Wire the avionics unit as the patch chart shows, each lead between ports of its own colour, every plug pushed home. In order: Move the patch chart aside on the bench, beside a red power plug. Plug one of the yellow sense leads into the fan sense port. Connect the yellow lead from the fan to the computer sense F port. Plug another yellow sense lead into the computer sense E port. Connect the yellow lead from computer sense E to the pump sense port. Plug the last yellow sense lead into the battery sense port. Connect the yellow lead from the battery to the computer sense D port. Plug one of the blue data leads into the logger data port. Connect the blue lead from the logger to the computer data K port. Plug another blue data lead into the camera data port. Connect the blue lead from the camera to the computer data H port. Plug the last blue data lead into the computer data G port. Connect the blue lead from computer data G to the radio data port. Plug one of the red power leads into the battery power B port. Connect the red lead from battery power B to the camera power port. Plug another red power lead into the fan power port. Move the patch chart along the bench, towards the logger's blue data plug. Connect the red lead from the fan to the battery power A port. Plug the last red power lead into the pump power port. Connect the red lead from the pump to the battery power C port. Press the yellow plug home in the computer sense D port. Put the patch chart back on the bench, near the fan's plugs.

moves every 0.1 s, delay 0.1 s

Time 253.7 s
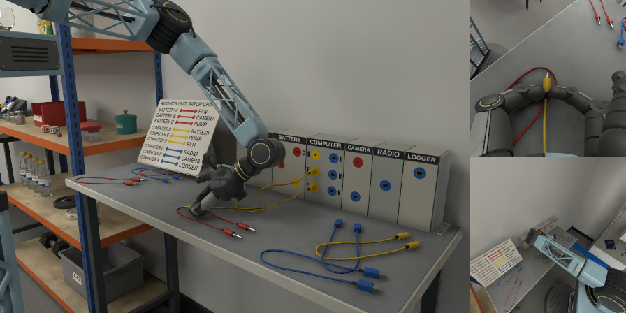C514 R466596506427563526519483597006t500483659i530612667m500512661r470612667e448469530

R505484498t500514491i500492505m500478485r500492505
R507483498t500511493i500492505m500483489r500492505
R505488499i500492505r500492504
Ri500492504r500495502
hold
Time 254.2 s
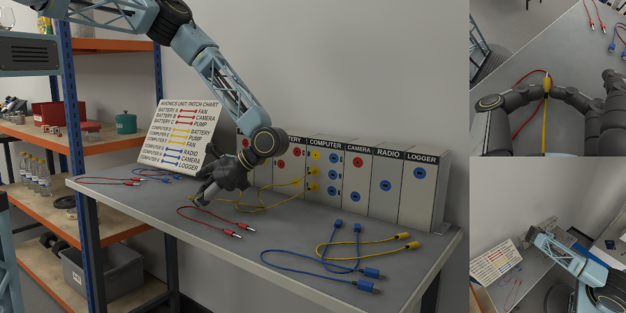C514 R468589505427563526519482597006t500483659i530600674m500512661r470600675e448464530

Rr500497501
R500499500500501500500i500498501r500496502
R500493499499508500500
R500486499498515501500
R500482498498519501500
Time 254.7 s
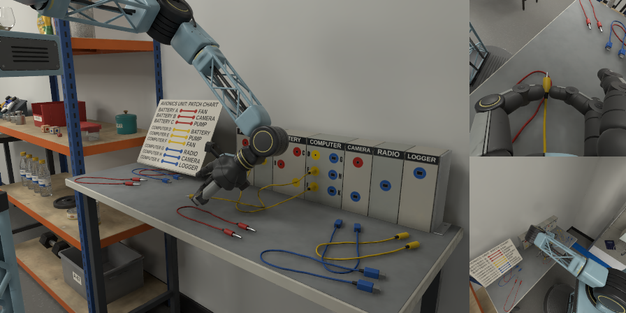C514 R468588505429563530526484595006t500483659i530595677m500512661r470595676e449463530

R500481499498520501500
R499482499499520502500e506481496
R500482500499520502500
R502485503499520502500t500512493m500481488
R505488507499520502500
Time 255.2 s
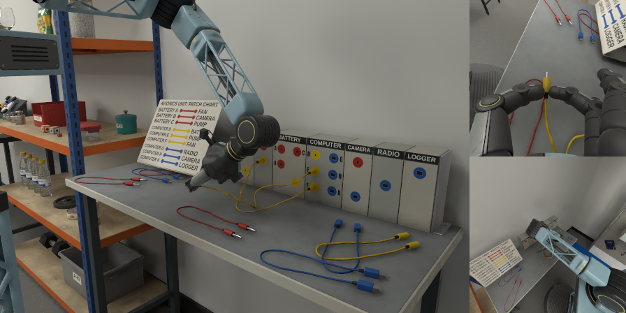C514 R469578506442563552558487580006t500483659i530594677m500512661r470595677e452452527

R506491511499519502500m500482488r500499500
R508493513499519502500t500513492m500480487
R508495514499520502500t500515490m500477484
R508497513499520502500t500517489m500474481r500501500
R508498513499520502500t500519487m500471478e500488498
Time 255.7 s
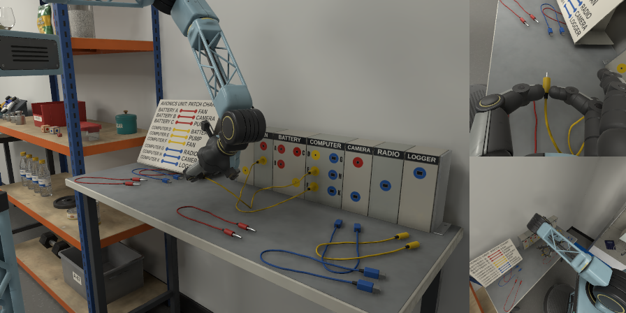C514 R473574512461563568583492555006t500483659i530594677m500512661r470594677e454443525

R509498514500520502500t500521486m500469476e499489499
R508498514500520502500t500522485m500468474e498488500
R508498515500520502500
R508499514500520502500
R507500514500520502500
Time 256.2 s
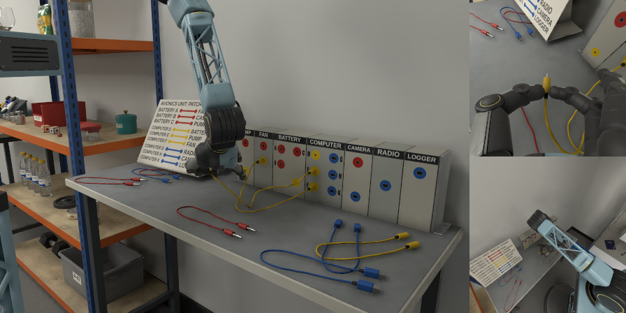C514 R478574520485562577597496523006t500483659i530594677m500512661r470595677e454437524

R508499515500520502500
R507499515500520502500e494488502
R507499515500520502500e492489504
R506499516501520502500e491488505
R506499516501520502500
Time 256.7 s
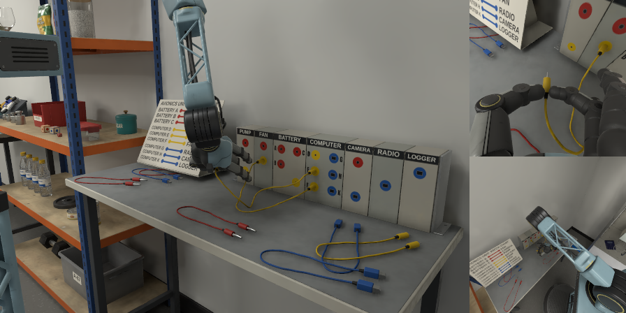C514 R483573528510562578599500487006t500483659i530594677m500512661r470595677e452430524

R506500515501520502500
R505499516501520501500
R503499517501520501500
R500499518501520501500e482489512
R497500518501520502500e479491514
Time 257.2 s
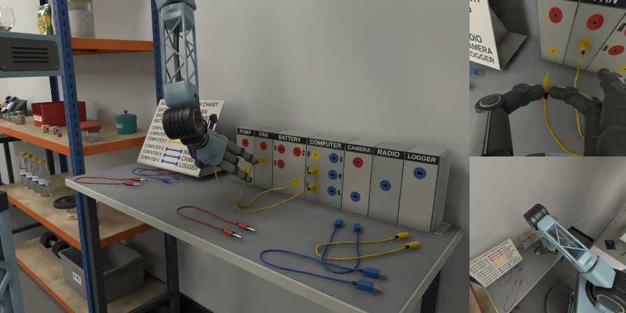C514 R486573536535560571588504453006t500483659i530594677m500512661r470595677e448424526

R497504517501520502500e481495513
R501507517501520501500
R508511519501518500500
R513515522501514500500
R519520526501508500500
